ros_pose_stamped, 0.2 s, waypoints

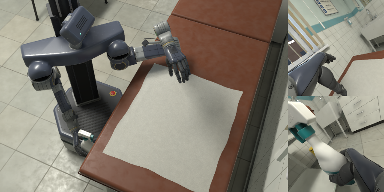R 375 -83 423, 65 66 -38, 71 -71 0, 50, tips 15 16 124, 21 81 125, 3 82 126, -12 82 122, -28 80 109. L 442 374 961, 57 0 -82, -82 0 -57, 96, tips 15 12 123, 21 -106 124, 4 -106 125, -13 -107 122, -28 -104 102. Camera 1214 -85 2073, -53 21 -82, 36 93 0
right_pose: {position: {x: 0.3746, y: -0.0827, z: 0.4235}, orientation: {x: -0.766, y: -0.319, z: -0.516, w: 0.214}}
right_gripper: {position: 0.0499}
right_thumb: {thumb_x: 0.0150, thumb_y: 0.0163, thumb_z: 0.1243}
right_index: {index_x: 0.0206, index_y: 0.0809, index_z: 0.1252}
right_middle: {middle_x: 0.0034, middle_y: 0.0817, middle_z: 0.1257}
right_ring: {ring_x: -0.0125, ring_y: 0.0819, ring_z: 0.1218}
right_little: {little_x: -0.0281, little_y: 0.0797, little_z: 0.1090}
left_pose: {position: {x: 0.4422, y: 0.3736, z: 0.9615}, orientation: {x: -0.674, y: 0.674, z: -0.215, w: 0.212}}
left_gripper: {position: 0.0960}
left_thumb: {thumb_x: 0.0151, thumb_y: 0.0121, thumb_z: 0.1231}
left_index: {index_x: 0.0211, index_y: -0.1057, index_z: 0.1242}
left_middle: {middle_x: 0.0040, middle_y: -0.1062, middle_z: 0.1253}
left_ring: {ring_x: -0.0125, ring_y: -0.1069, ring_z: 0.1216}
left_little: {little_x: -0.0281, little_y: -0.1044, little_z: 0.1022}

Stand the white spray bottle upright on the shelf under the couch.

right_pose: {position: {x: 0.3852, y: -0.0723, z: 0.3828}, orientation: {x: -0.767, y: -0.319, z: -0.515, w: 0.214}}
right_gripper: {position: 0.0353}
right_thumb: {thumb_x: 0.0175, thumb_y: 0.0504, thumb_z: 0.1143}
right_index: {index_x: 0.0203, index_y: 0.0617, index_z: 0.1223}
right_middle: {middle_x: 0.0041, middle_y: 0.0717, middle_z: 0.1241}
right_ring: {ring_x: -0.0119, ring_y: 0.0774, ring_z: 0.1213}
right_little: {little_x: -0.0275, little_y: 0.0770, little_z: 0.1091}
left_pose: {position: {x: 0.4422, y: 0.3736, z: 0.9613}, orientation: {x: -0.674, y: 0.674, z: -0.215, w: 0.212}}
